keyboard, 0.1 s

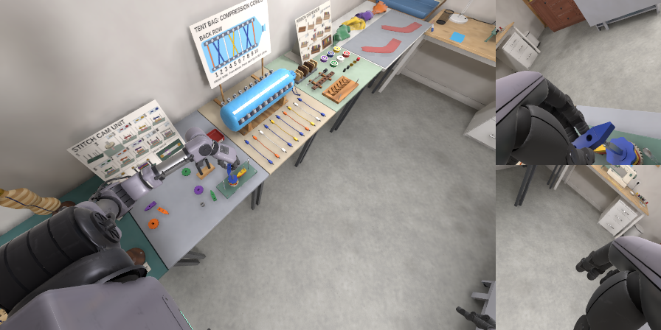R 509 587 -156, 0 100 0, 71 0 71, 96, tips 15 -12 123, 26 105 124, 5 106 125, -16 106 122, -40 102 103. L -86 754 388, 0 100 0, -100 0 3, 14, tips 15 -32 124, 22 -61 125, 5 -61 125, -12 -43 55, -28 -40 51. Base. Head 45 62. Camera 916, 0 88 47, 100 0 0

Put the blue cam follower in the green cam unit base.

L> d3 w4 e4 x13
